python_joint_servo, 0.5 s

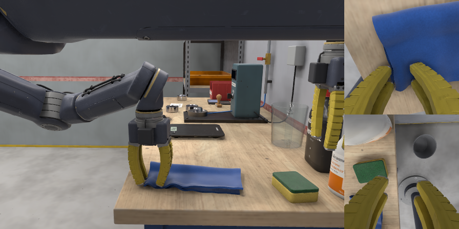R joints 89 66 -85 97 -128 115 -124, 560 -480 1058, 0 0 -100, -89 -46 0, 45. L joints 58 1 -72 99 112 -138 -13, 464 -121 911, 1 -2 -100, 45 -89 3, 28. Camera -9 -529 1217, 79 58 -22, 59 -81 0
right.servo_j([1.553, 1.154, -1.487, 1.700, -2.234, 2.003, -2.164])
right.gripper.move(0.045)
left.servo_j([1.020, 0.015, -1.263, 1.730, 1.950, -2.408, -0.221])
left.gripper.move(0.028)

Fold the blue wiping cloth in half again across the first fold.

right.gripper.move(0.044)
left.servo_j([1.017, 0.006, -1.265, 1.718, 1.937, -2.407, -0.229])
left.gripper.move(0.008)
